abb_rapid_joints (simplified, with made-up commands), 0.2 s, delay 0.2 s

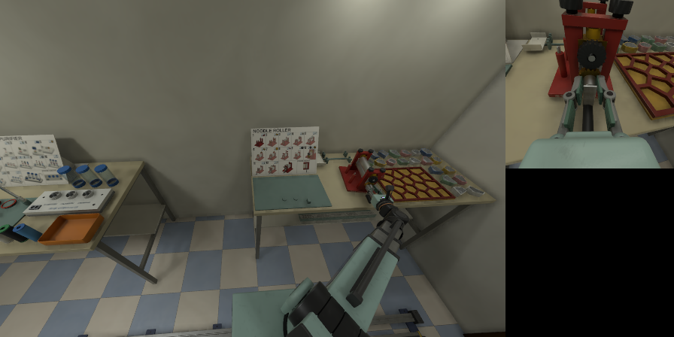R joints 56 74 67 67 88 -43 74, 586 -522 73, 95 -21 -23, -18 -98 11, 23. Torso joints 605. Base. Camera 38 164 791, 72 -5 -69, -6 -100 0
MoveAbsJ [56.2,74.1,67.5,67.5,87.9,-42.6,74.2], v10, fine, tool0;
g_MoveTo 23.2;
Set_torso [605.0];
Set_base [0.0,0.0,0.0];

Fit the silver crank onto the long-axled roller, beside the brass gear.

MoveAbsJ [56.3,74.1,66.4,66.4,88.0,-42.8,74.1], v30, fine, tool0;
g_MoveTo 9.7;
